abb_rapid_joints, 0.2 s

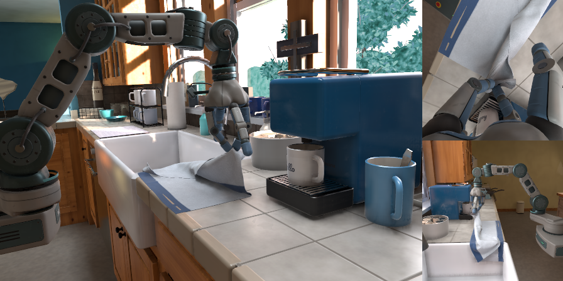R joints 65 -61 26 73 3 78 1, 578 -195 125, 5 -2 -100, 99 -15 5, 0, tips 0 -7 159, 107 0 151, 0 12 159, -107 0 151. Torso joints 587. Camera 174 -940 285, 42 89 -17, 90 -43 -5
MoveAbsJ [65.2,-60.6,26.5,72.9,3.1,77.6,1.0], vmax, fine, tool0;
g_MoveTo 0.0;
Set_thumb [0.0,-6.5,158.8];
Set_index [106.5,0.0,150.7];
Set_middle [0.0,12.0,159.1];
Set_ring [-107.5,0.0,150.6];
Set_torso [586.8];

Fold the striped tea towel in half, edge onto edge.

MoveAbsJ [69.3,-62.9,24.1,77.9,-0.3,76.6,-11.4], vmax, fine, tool0;
g_MoveTo 0.1;
Set_thumb [0.0,0.6,155.1];
Set_index [107.4,0.0,151.1];
Set_middle [0.0,1.5,154.2];
Set_ring [-107.1,0.0,150.8];
